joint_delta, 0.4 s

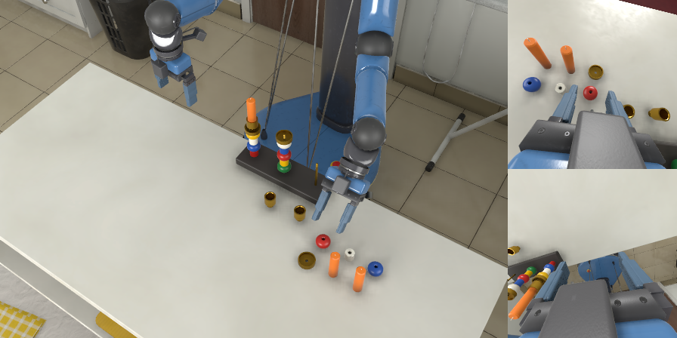R joints -21 48 66 0 -114 21, 638 2 206, 0 0 -100, 0 -100 0, 94. L joints 32 17 82 21 -59 -29, 629 482 72, 70 9 -71, 12 -99 0, 54. Torso joints 667. Camera 1276 889 1217, -44 -44 -78, -67 74 -4

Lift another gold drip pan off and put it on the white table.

R500500501500499500500 L507465597494440516500
